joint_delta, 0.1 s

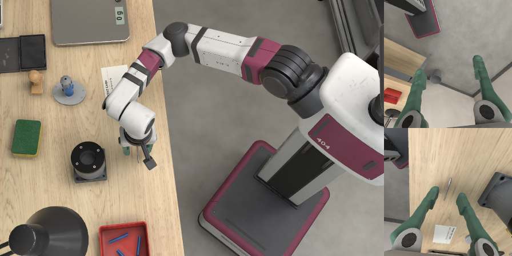R joints 2 67 97 -113 95 -38, 335 -417 38, 0 0 -100, 71 -70 0, 40. L joints 3 130 127 -54 69 -150, 271 287 262, 0 0 -100, 0 100 0, 100. Torso joints 814. Camera 675 -157 1354, -34 -13 -93, -60 79 11

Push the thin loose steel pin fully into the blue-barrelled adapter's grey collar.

R493482493482492487474
